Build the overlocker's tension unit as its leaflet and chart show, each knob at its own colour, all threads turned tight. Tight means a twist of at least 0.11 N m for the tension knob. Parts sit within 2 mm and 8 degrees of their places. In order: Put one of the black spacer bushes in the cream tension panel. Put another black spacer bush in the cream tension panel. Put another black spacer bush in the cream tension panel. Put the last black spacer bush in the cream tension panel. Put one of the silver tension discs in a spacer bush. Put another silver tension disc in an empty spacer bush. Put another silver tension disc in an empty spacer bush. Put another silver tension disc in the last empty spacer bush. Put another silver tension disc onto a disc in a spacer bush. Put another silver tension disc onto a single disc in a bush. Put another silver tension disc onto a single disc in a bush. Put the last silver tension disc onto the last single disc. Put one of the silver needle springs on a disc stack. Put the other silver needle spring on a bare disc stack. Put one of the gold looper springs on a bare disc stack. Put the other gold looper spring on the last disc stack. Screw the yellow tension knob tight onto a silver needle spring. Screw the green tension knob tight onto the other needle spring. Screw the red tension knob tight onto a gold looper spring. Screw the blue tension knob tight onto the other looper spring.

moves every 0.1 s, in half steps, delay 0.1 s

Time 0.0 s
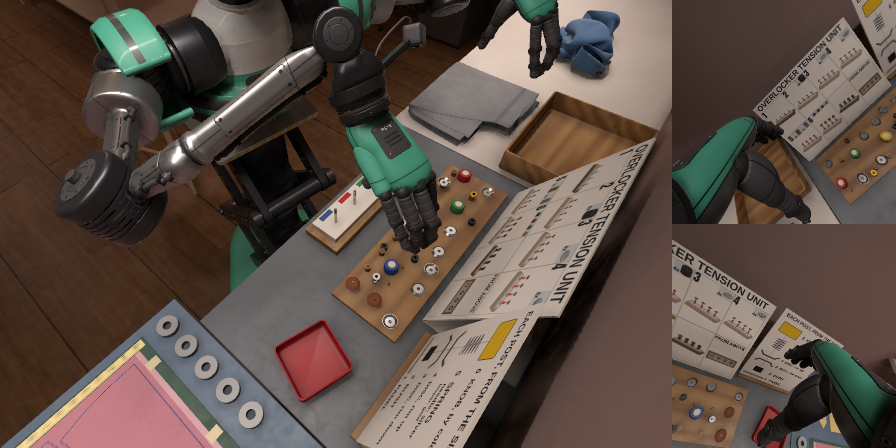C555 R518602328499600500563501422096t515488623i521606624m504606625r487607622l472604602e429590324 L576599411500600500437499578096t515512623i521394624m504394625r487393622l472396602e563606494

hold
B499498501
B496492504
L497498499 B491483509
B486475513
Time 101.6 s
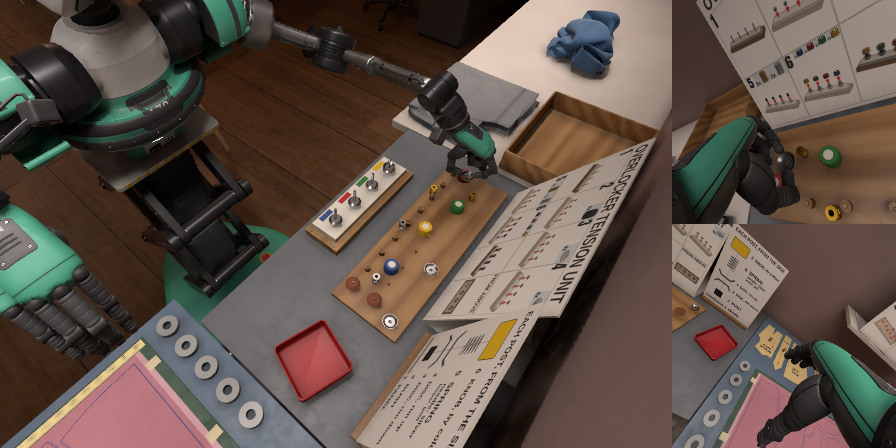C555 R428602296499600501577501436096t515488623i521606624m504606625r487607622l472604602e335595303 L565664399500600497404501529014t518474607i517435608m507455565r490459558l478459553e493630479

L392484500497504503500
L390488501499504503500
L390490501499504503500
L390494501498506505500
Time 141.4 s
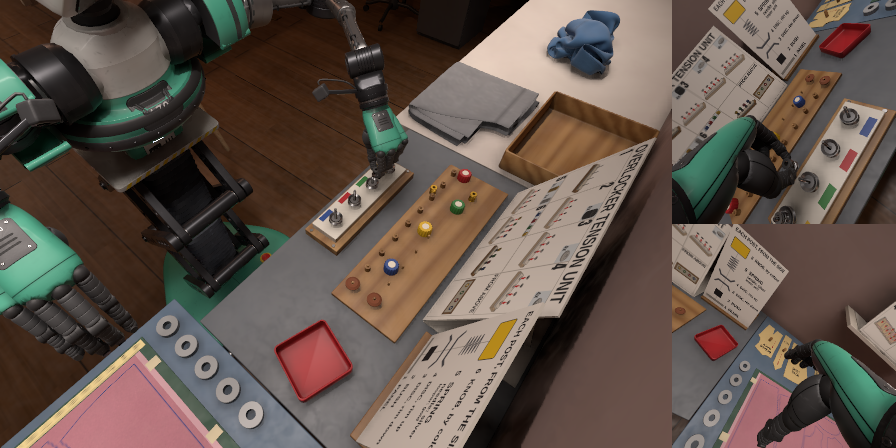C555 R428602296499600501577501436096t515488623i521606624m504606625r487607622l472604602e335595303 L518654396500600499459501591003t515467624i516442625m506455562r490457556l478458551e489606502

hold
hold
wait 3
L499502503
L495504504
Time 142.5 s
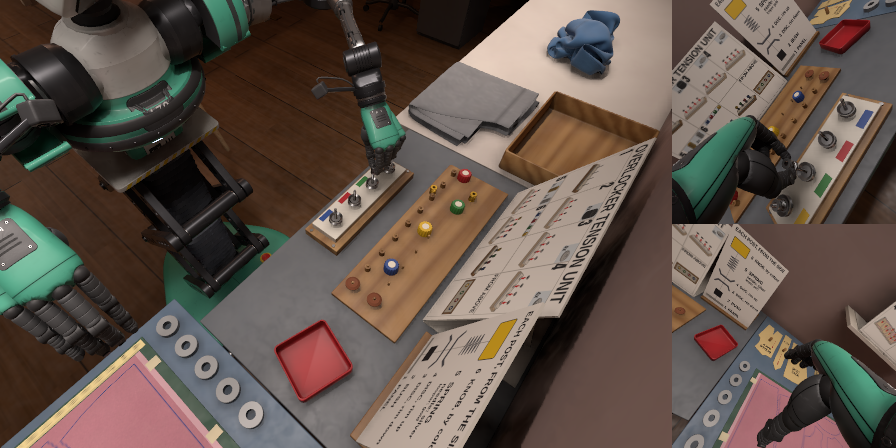C555 R428602296499600500577501436096t515488623i521606624m504606625r487607622l472604602e335595303 L517656398500600500458500591003t515467624i516442625m506455562r490457556l478458551e488603503

L500506500
L500508500
L500510500
L500512500
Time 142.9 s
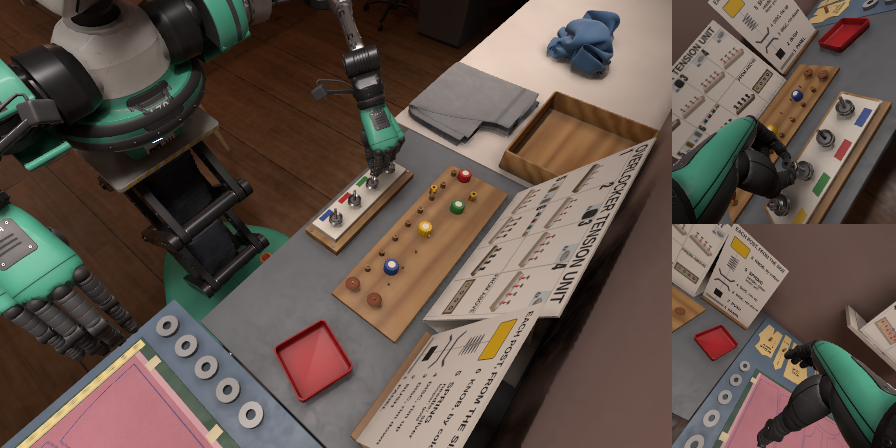C555 R428602296499600500577501436096t515488623i521606624m504606625r487607622l472604602e335595303 L517657398500600500458500591003t515467624i516442625m506455562r490457556l478458551e488604503

L500512500
L500510500
L500510500
L500510500
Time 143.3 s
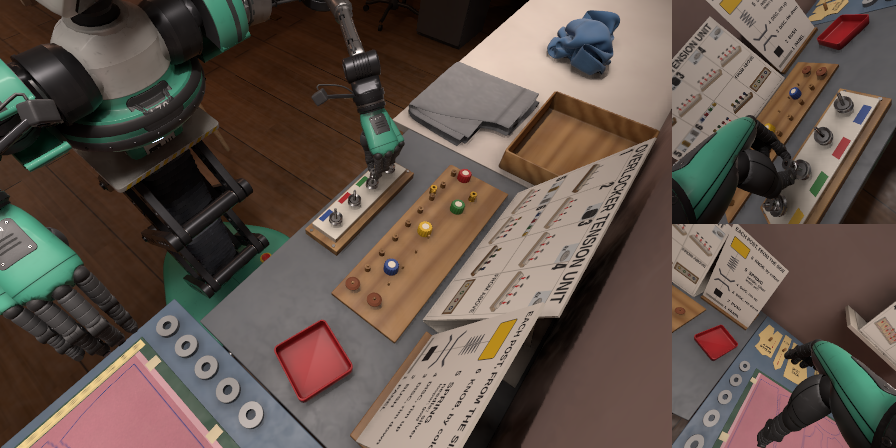C555 R428602296499600500577501436096t515488623i521606624m504606625r487607622l472604602e335595303 L517660398500600500458500591004t515467624i516442625m506455562r490457556l478458551e488605503

L500512500
L500512500
L500512500
L500510500
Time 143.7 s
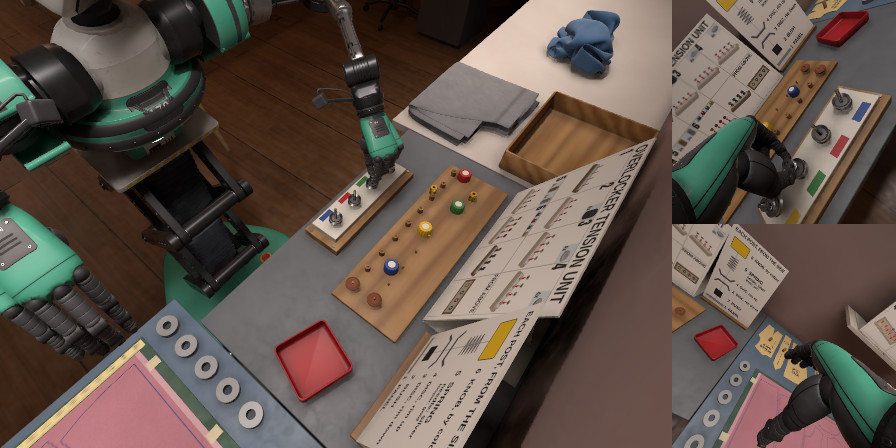C555 R428602296499600500577501436096t515488623i521606624m504606625r487607622l472604602e335595303 L517662398500600500458500591004t515467624i516442625m506455562r490457556l478458551e488605503

L500508500
L500506500
L500504500
hold
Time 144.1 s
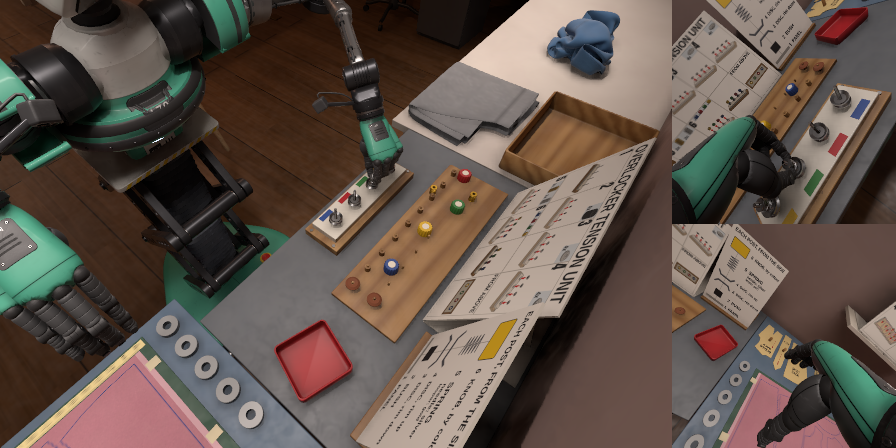C555 R428602296499600500577501436096t515488623i521606624m504606625r487607622l472604602e335595303 L517664398500600500458500591004t515467624i516442625m506455562r490457556l478458551e488606503

hold
Lt501493498i500507498
L502502499t500498500i500502500
Lt500501500i500499500
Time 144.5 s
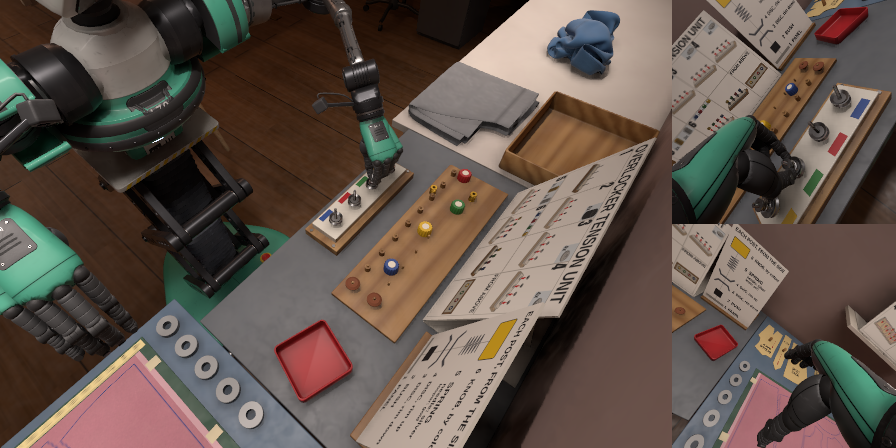C555 R428602296499600500577501436096t515488623i521606624m504606625r487607622l472604602e335595303 L517664398500600500458500591004t515467624i516442625m506455562r490457556l478458551e488606503

L500498500t500501500
L500496500t500501500i500498500
L500490500t500502500i500497500
L503474501500498500500t500505500i500493500m500500502r500501502l500501501
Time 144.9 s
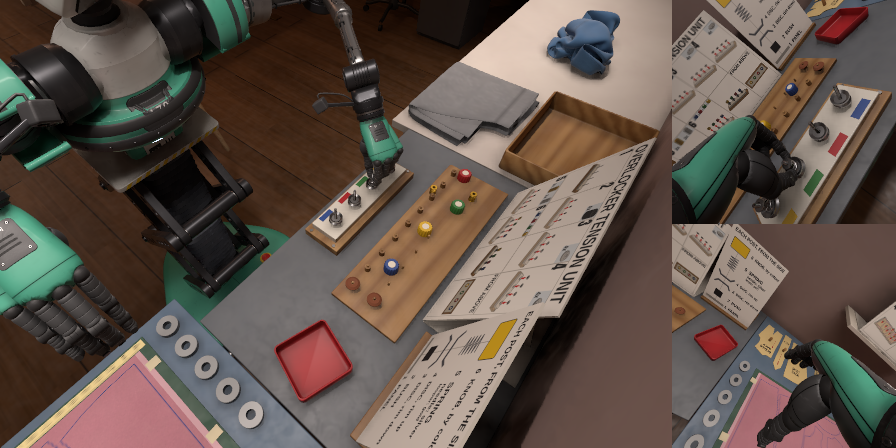C555 R428602296499600501577501436096t515488623i521606624m504606625r487607622l472604602e335595303 L517664398500600500458500591007t515470624i516440625m506455562r490457556l478458551e488606503

L509458501500496500500t500505500i499494500m500501505r500502504l500502504
L535460501501484502500t500502500m500503506r500503505l501502506
L564470502501472502500i499498500m500501506r500501506
L584488505500466500500e514518477
